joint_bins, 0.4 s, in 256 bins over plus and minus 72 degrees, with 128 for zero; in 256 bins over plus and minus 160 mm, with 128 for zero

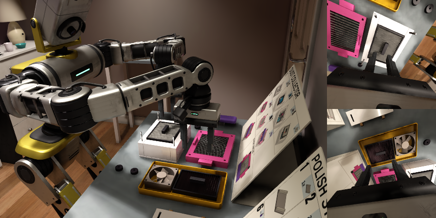R joints 96 21 -87 68 -87 97 -43, 541 -116 938, 0 0 -100, -100 -1 0, 58. L joints 92 27 -82 107 -85 98 0, 388 61 928, 0 0 -100, -99 -16 0, 28. Torso joints 327. Base. Camera 710 -734 1351, -35 83 -43, 93 36 -6

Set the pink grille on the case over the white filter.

128 124 128 126 128 128 130 135 129 132 128 125 128 128 150 74 128 128 128 128
